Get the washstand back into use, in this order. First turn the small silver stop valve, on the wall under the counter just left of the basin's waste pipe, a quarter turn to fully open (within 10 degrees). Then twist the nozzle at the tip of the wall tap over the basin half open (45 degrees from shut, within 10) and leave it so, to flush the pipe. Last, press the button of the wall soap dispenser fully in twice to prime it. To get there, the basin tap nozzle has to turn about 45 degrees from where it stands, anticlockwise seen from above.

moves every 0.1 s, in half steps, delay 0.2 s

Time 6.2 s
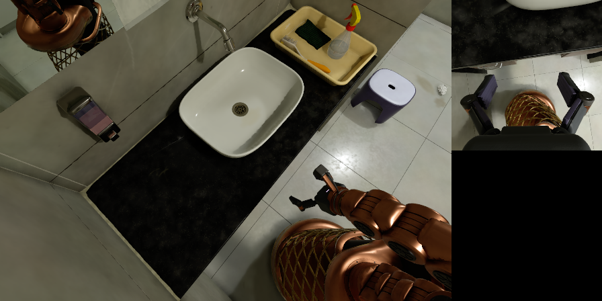C569 R557665285464582544574497567096e618591217

R500548500e500546500
R500546500e500544500
R500542500e500542500
R500540500e500542500
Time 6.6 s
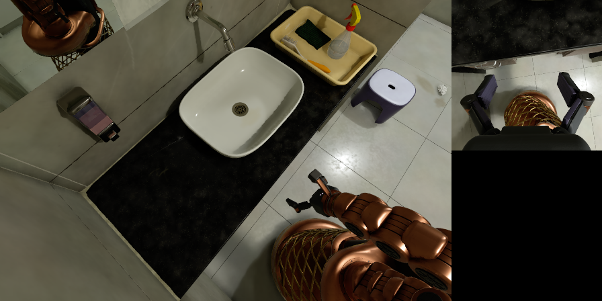C569 R557675285464582544574497567096e618601217

R500540500e500544500
R500544500e500546500
R500546500e500546500
R500548500e500546500
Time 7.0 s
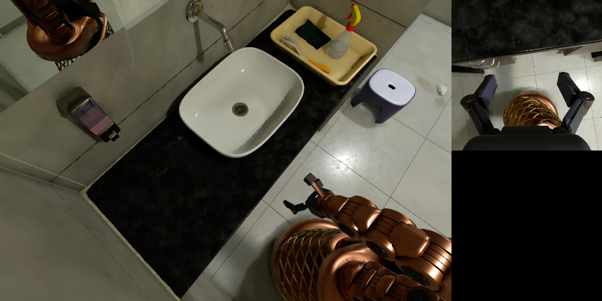C569 R557684285464582544574497567096e618610217

R500546500e500544500
R500542500e500542500
R500540500e500542500
R500542500e500544500
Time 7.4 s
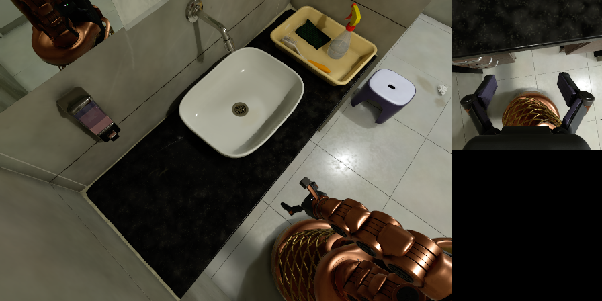C569 R557693285464582544574497567096e618619217

R500546500e500546500
R500546500e500546500
R500544500e500544500
R500544500e500544500
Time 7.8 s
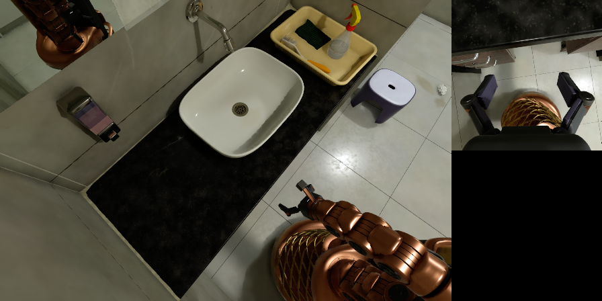C569 R557702285464582544574497567096e618628217

R500544500e500544500
R500544500e500544500
R500544500e500544500
R500542500e502544500
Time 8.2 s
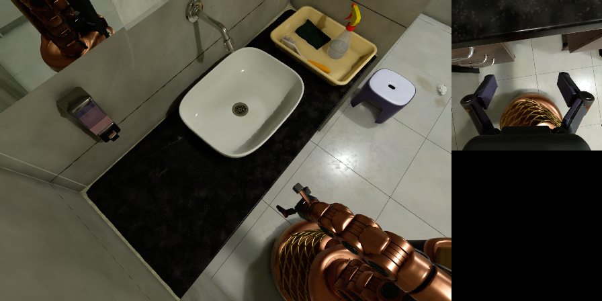C569 R557712285464582544574497567096e618637217

R500536500e502542498
R500528500e502536498
R500522500e502526498
R500514500e500516500
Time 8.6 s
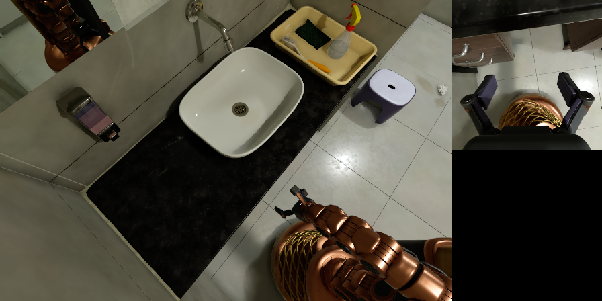C569 R557720285464582544574497567096e618646217

R498508500e500508500
hold
hold
hold
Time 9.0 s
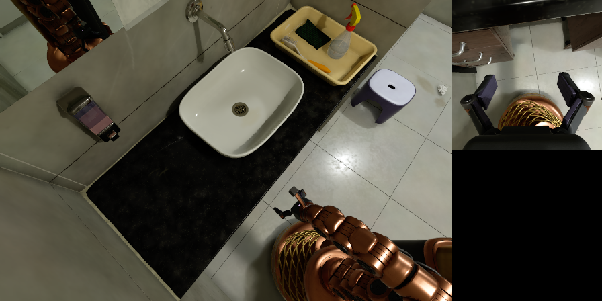C569 R557723285464582544574497567096e619650216

R500506500
R500516500e500516500
R500532500e502532498
R500546500e500544500
R500554500e498548500
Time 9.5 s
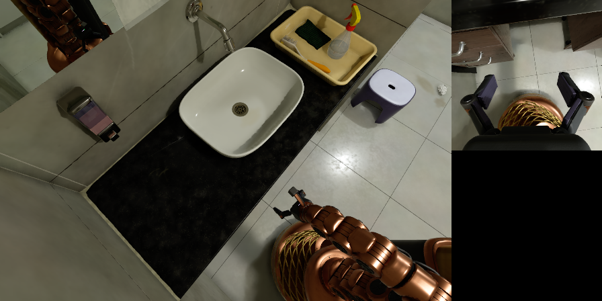C569 R557725285464582544574497567096e618651217

R500554500e500548500
R500546500e500546500
R500544500e502544500
R500544500e500544500
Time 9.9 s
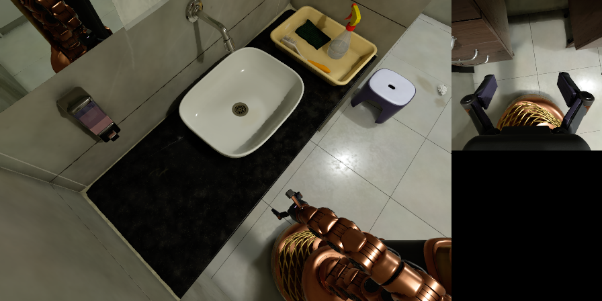C569 R557735285464582544574497567096e618661217

R500542500e500544498
R500544500e500546498
R500542500e502546500
R500532500e504540498
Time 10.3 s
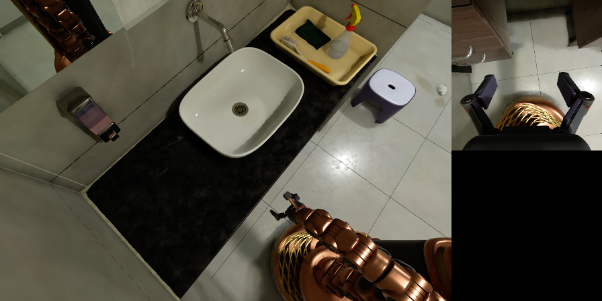C569 R557744285464582544574497567096e618670217

R500516500
hold
hold
hold
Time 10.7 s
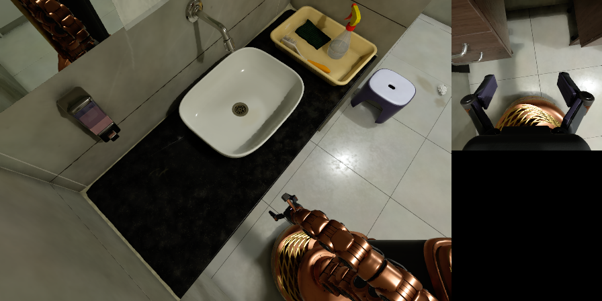C569 R557751285464582544574497567096e619678216

hold
R487508521502504508497
R470514544503510518491
R458520565504516526500
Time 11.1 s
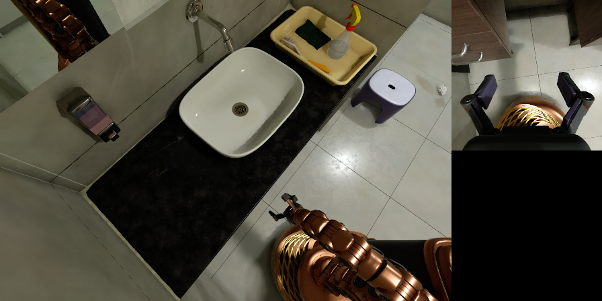C569 R557751285464582544574497567096e618678216

R450524575504520532493
R447528581506520536500
R449528581506520536493
R448526579506522536500
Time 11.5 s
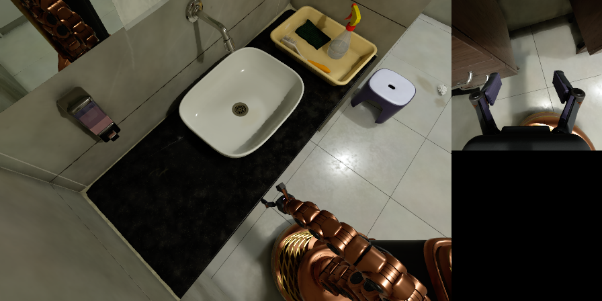C569 R547755299455574550581511558082e613681226

R448526579506522536493
R448524579508522536500
R448526579506522538492
R448524577506520538500
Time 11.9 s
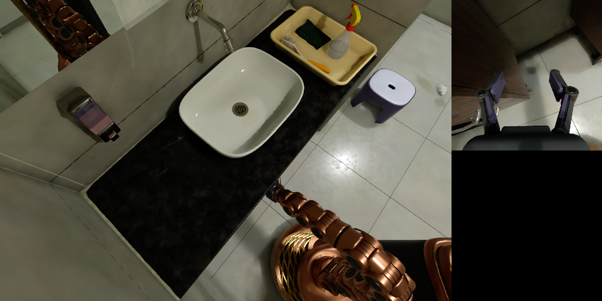C569 R536760316447560559584529546072e604687239

R448526577506520536492
R446522575504520538500
R444522575502518538493
R444520575500516538500
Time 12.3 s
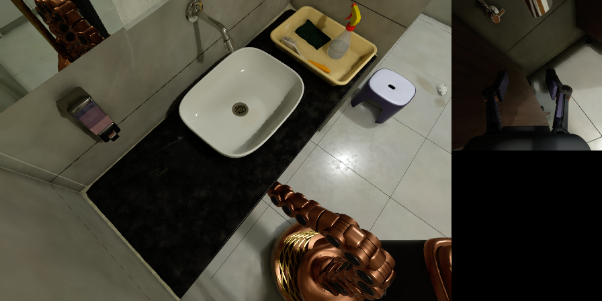C569 R525765332443544569580549535061e595696255

R444518573500514538494
R444516569498514540500
R442514565494512540495
R439512562492508541500
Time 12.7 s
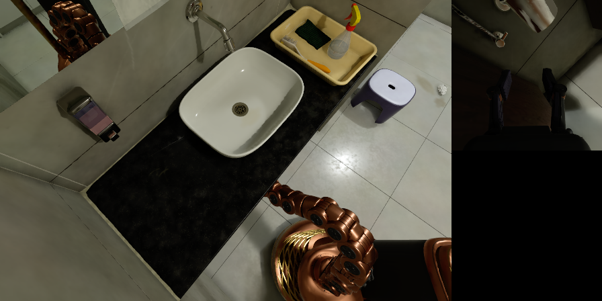C569 R513769347441530575568569526052e588708272

R443506557492504541496
R445504551490500539500
R446500543486498539497
R446500537486496539500
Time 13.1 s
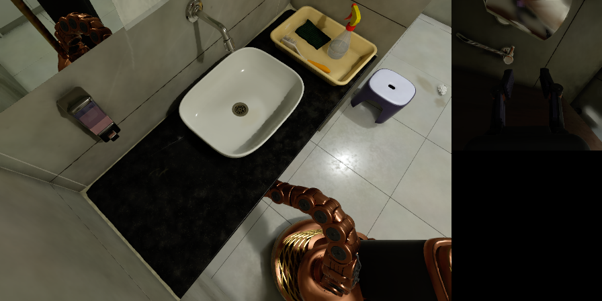C569 R501771360438519576547587517044e582723285

R448500537486494537497
R448496541488496535500
R446498543488496533500
R445496547490498529500
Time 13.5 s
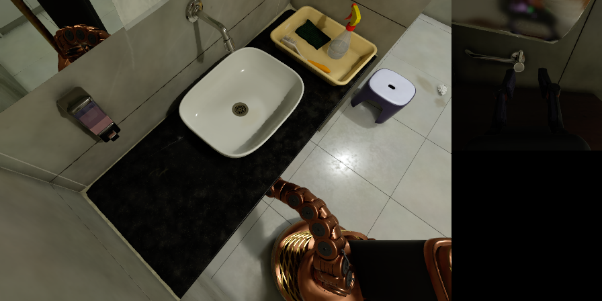C569 R490770369432510572522597508039e576736289

R445502553491498523500
R453500547495500516500
R466502534497500512500
R483498517
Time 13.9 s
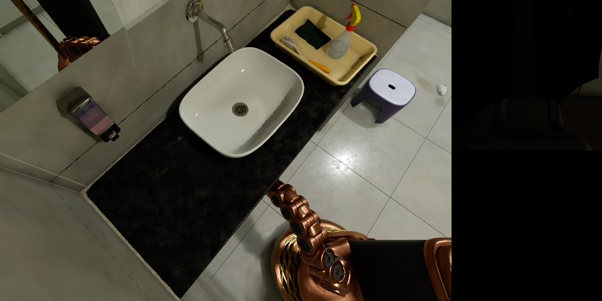C569 R478769380429502571504600501039e561743293

R492504506
hold
hold
hold
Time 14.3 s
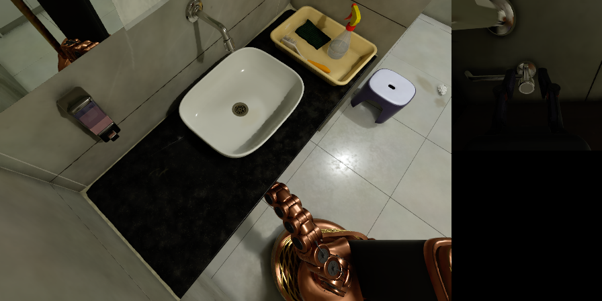C569 R475770383429500571500600500039e555747295

R490498509500500500487
R483496519500500500480
R483496521
R487496513
R492502504
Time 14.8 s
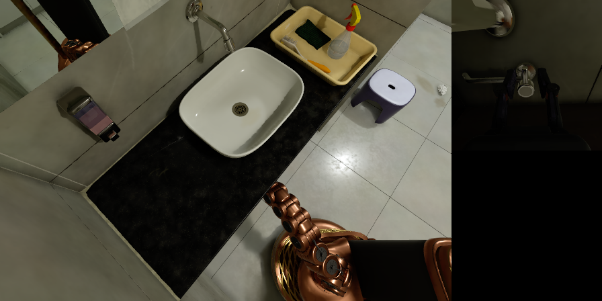C569 R473770385429500571500600500034e553749296

hold
hold
R500500502500500500481
hold
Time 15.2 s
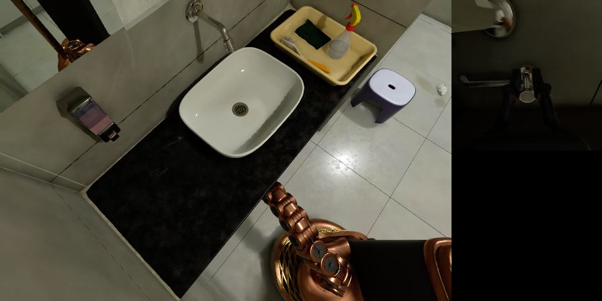C569 R471769387429500571500600500019e551750297

hold
hold
hold
hold
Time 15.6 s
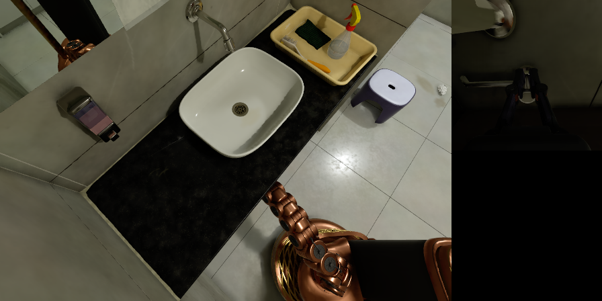C569 R471769387429500571500600500010e551751297

R500500500502500498500
R500498500508500494500
R500496498513500487500
R500494498521500483500
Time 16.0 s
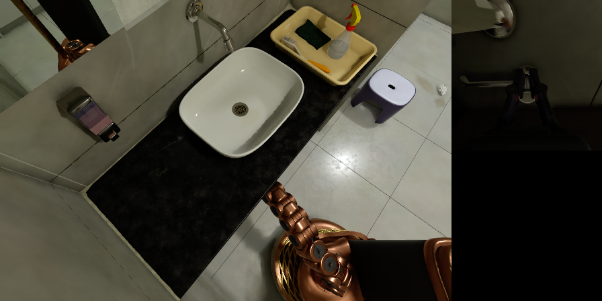C569 R471769387429500571500600500010e551751297

R500492498527500476500
R498490498529500474500
R498490498529500474500
R498492496529500474500
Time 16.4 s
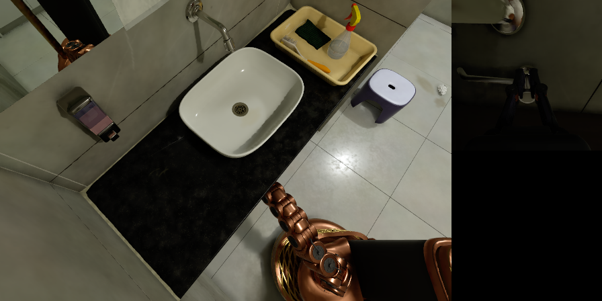C569 R471768387429499571511598513010e551751297

R498492496529500474500
R498492496529500474500
R498492496529500474500
R496494494529500474500
